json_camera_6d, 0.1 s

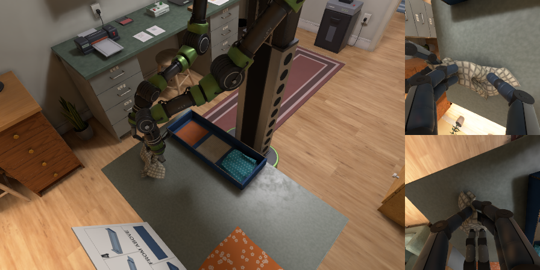R -272 18 1134, 7 78 62, 86 -37 36, 0, tips 0 -7 147, 12 7 148, -12 6 148. L -214 79 1088, -21 34 92, 60 79 -15, 52, tips 0 35 146, 12 -34 147, -12 -34 147. Base. Camera 950, -7 -64 -77
{"right": {"position": [-0.272, 0.018, 1.134], "rotation": [-0.511, -0.508, 0.693, 0.857, -0.366, 0.364], "gripper": 0.000, "thumb": [0.000, -0.007, 0.147], "index": [0.012, 0.007, 0.148], "middle": [-0.012, 0.006, 0.148]}, "left": {"position": [-0.214, 0.079, 1.088], "rotation": [0.772, -0.518, 0.370, 0.600, 0.786, -0.152], "gripper": 0.052, "thumb": [0.000, 0.035, 0.146], "index": [0.012, -0.034, 0.147], "middle": [-0.012, -0.034, 0.147]}, "base": [0.000, 0.000, 0.000]}

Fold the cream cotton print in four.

{"right": {"position": [-0.272, 0.018, 1.134], "rotation": [-0.512, -0.507, 0.693, 0.856, -0.367, 0.364], "gripper": 0.000, "thumb": [0.000, 0.005, 0.142], "index": [0.012, -0.002, 0.144], "middle": [-0.012, -0.004, 0.144]}, "left": {"position": [-0.214, 0.074, 1.083], "rotation": [0.772, -0.518, 0.370, 0.600, 0.786, -0.152], "gripper": 0.052, "thumb": [0.000, 0.035, 0.146], "index": [0.012, -0.034, 0.147], "middle": [-0.012, -0.034, 0.147]}, "base": [0.000, 0.000, 0.000]}
